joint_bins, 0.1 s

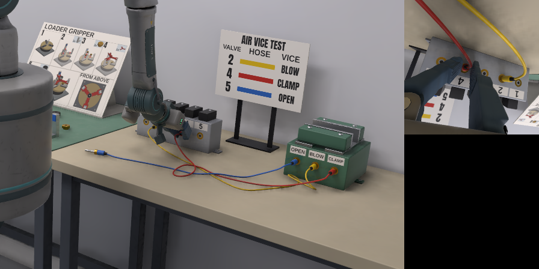R joints 0 75 96 -13 -48 2, 733 37 51, 81 16 -56, -20 98 0, 20. Torso joints 415. Camera -696 -1135 607, 76 58 -29, 62 -78 9

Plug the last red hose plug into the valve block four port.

128 128 128 128 128 128 0 128
